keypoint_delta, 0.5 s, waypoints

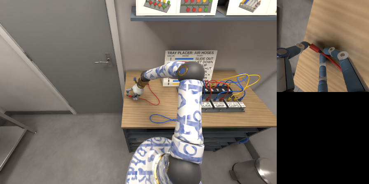R -39 716 551, -36 93 5, 92 37 -13, 32, tips 0 -50 145, 10 4 147, -10 5 148. Base. Head 0 50. Camera 736, 0 77 64, 100 0 0

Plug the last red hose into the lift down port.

R552532495423415508388449513t500501500i497500499m503499499 B500500500
